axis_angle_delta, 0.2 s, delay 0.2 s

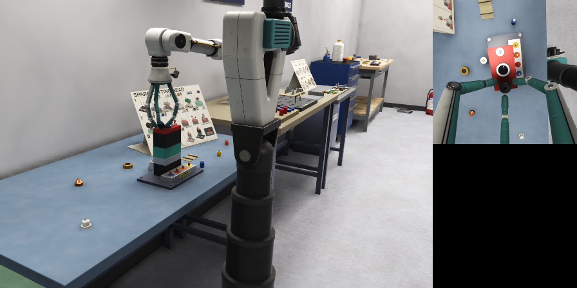R 437 -154 215, 0 0 -100, -78 62 0, 37, tips 0 -25 199, 22 12 200, -21 12 200. Base. Camera -382 926 548, 46 -84 -29, -87 -49 3

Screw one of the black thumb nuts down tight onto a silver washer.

position: 0.0 0.0 -0.1; rotation: 0.00 0.00 1.00 60.5; gripper: 3.7; thumb: 0.0 0.0 0.0; index: 0.0 0.0 0.0; middle: 0.0 -0.1 0.0
base: 0.0 0.0 0.0
